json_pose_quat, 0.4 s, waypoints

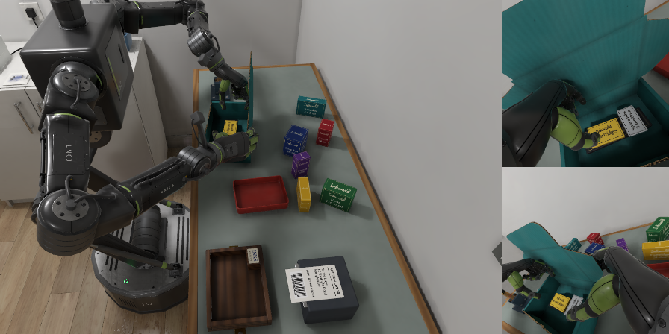R 404 -146 158, 0 91 -42, 100 -1 0, 90, tips 15 -5 124, 21 99 125, 4 99 125, -13 100 122, -28 99 105. L 422 37 117, -3 -26 -96, -99 11 1, 38, tips 15 -10 124, 15 -83 126, 6 -44 74, -10 -41 66, -22 -39 60. Base. Camera 369 -892 789, 8 69 -72, 99 -11 1
{"right": {"position": [0.404, -0.146, 0.158], "rotation": [0.380, -0.598, -0.594, -0.381], "gripper": 0.090, "thumb": [0.015, -0.005, 0.124], "index": [0.021, 0.099, 0.125], "middle": [0.004, 0.099, 0.125], "ring": [-0.013, 0.100, 0.122], "little": [-0.028, 0.099, 0.105]}, "left": {"position": [0.422, 0.037, 0.117], "rotation": [0.102, 0.662, -0.737, 0.088], "gripper": 0.038, "thumb": [0.015, -0.010, 0.124], "index": [0.015, -0.083, 0.126], "middle": [0.006, -0.044, 0.074], "ring": [-0.010, -0.041, 0.066], "little": [-0.022, -0.039, 0.060]}, "base": [0.000, 0.000, 0.000]}

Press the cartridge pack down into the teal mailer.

{"right": {"position": [0.405, -0.146, 0.158], "rotation": [0.378, -0.598, -0.596, -0.380], "gripper": 0.089, "index": [0.021, 0.098, 0.125], "ring": [-0.013, 0.099, 0.122], "little": [-0.027, 0.099, 0.105]}, "left": {"position": [0.411, 0.037, 0.101], "rotation": [0.062, 0.657, -0.750, 0.056], "gripper": 0.049, "thumb": [0.015, -0.003, 0.124], "index": [0.015, -0.091, 0.126], "ring": [-0.010, -0.041, 0.065], "little": [-0.021, -0.038, 0.059]}}
